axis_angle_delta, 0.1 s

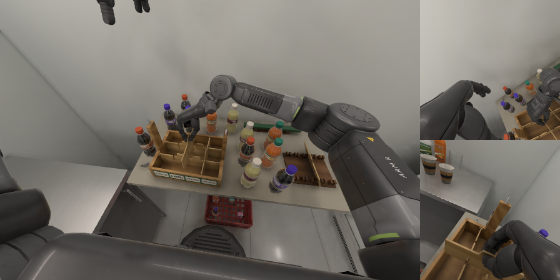R 398 134 1087, -26 7 -96, 9 99 4, 0, tips 15 38 123, 23 51 125, 6 52 125, -10 43 56, -22 42 51. L 389 200 1441, 0 0 -100, -100 0 0, 96, tips 15 12 123, 24 -105 124, 6 -106 125, -10 -40 66, -22 -39 60. Head 7 50. Camera 69 11 1483, 64 8 -77, 12 -99 0

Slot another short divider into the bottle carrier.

right position: -0.1 0.1 -0.6; rotation: 0.97 0.22 -0.01 0.5; gripper: 0.0; thumb: 0.1 1.4 -0.5; index: -0.2 -0.7 -0.3; middle: -0.1 -0.7 -0.3; ring: 0.0 0.0 0.0; little: 0.0 0.0 0.0
left position: 0.0 0.0 0.0; thumb: 0.0 0.0 0.0; index: 0.0 0.0 0.0; middle: 0.0 0.0 0.0; ring: 0.0 0.0 0.0; little: 0.1 0.0 0.1
